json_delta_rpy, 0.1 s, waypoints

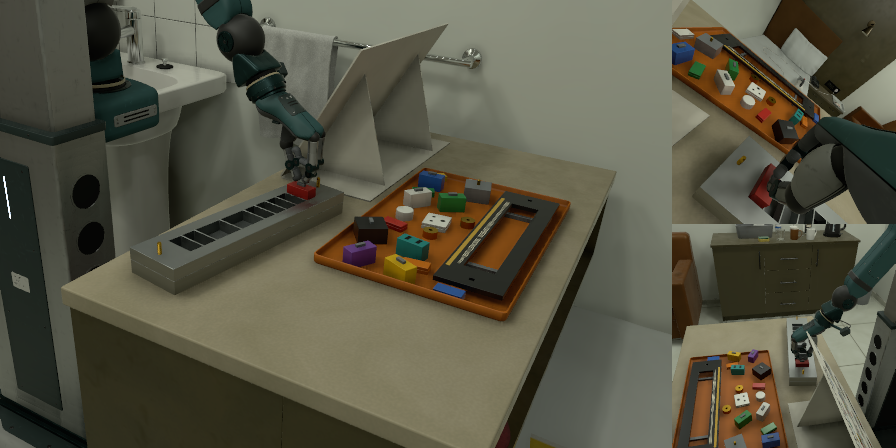R 32 -490 73, 3 -1 -100, -14 -99 1, 0, tips 16 38 122, 17 54 123, 6 43 73. Base. Camera -858 -1008 475, 81 41 -43, 48 -88 6

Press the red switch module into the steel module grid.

{"arm": {"position": {"x": 0.0, "y": -0.2, "z": -0.5}, "rotation": {"roll": 0.4, "pitch": 0.2, "yaw": 0.2}, "grip": 0.01, "thumb": {"thumb_x": -0.9, "thumb_y": -5.7, "thumb_z": 2.6}, "index": {"index_x": -1.7, "index_y": 7.1, "index_z": 2.7}, "middle": {"middle_x": 0.0, "middle_y": 0.0, "middle_z": 1.3}}, "base": {"forward": 1.1, "left": 0.0, "turn_left": 0.0}}
